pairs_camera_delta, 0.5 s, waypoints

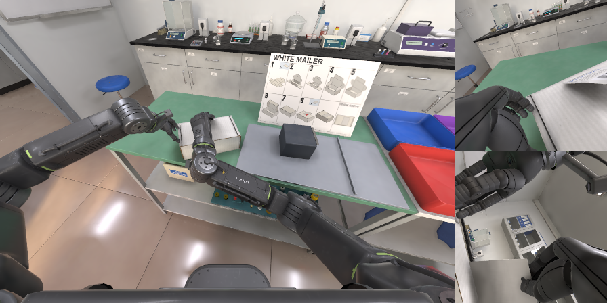R -78 -111 544, 24 -45 86, -45 -84 -31, 0, tips 12 35 104, 17 44 105, 4 40 105, -10 37 102, -23 39 92. L -196 -68 579, 37 54 75, 29 70 -65, 62, tips 14 -2 104, 19 -77 105, 4 -76 105, -11 -77 102, -23 -77 91. Base. Head 0 48. Camera 1270, 0 -67 -74

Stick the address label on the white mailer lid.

R: position x=+3 y=+14 z=+4 rotation rx=-0.1 ry=+0.1 rz=+0.0 thumb thumb_x=-2 thumb_y=+5 thumb_z=-1 index index_x=+1 index_y=-2 index_z=-1 middle middle_x=+0 middle_y=-4 middle_z=-2 ring ring_x=+0 ring_y=+0 ring_z=+0 | L: position x=+2 y=+8 z=+10 rotation rx=-0.9 ry=-0.3 rz=+0.2 grip=-1 thumb thumb_x=-2 thumb_y=-1 thumb_z=+0 index index_x=-1 index_y=+2 index_z=+1 middle middle_x=+0 middle_y=+0 middle_z=+0 ring ring_x=+0 ring_y=+0 ring_z=+0 little little_x=+0 little_y=-1 little_z=+0 | base forward=+0 left=+0 turn_left=+0.0 | head pan=-0.1 tilt=+0.0
